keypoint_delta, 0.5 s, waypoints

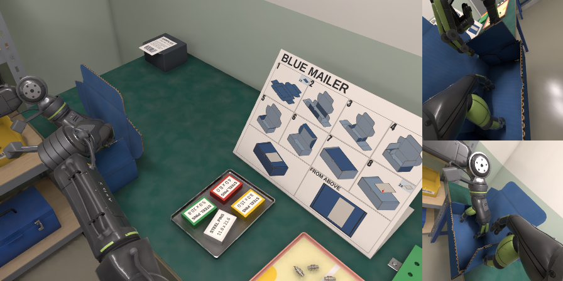R -269 586 577, -1 97 26, -4 -26 97, 56, tips 14 11 124, 24 82 125, 6 82 125, -10 40 66, -21 39 59. L -326 689 665, 1 100 1, -97 1 23, 71, tips 15 -3 124, 24 -89 125, 6 -89 125, -10 -40 66, -21 -39 59. Base. Camera 1506, 0 69 73, 100 0 0

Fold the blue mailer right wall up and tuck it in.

R497502505499499506498500497t503503500i500500500m500500500r500500500l500500500 L498522500493499499501501497t499494501i500499500m499485501r500500500l501500499 B500500500
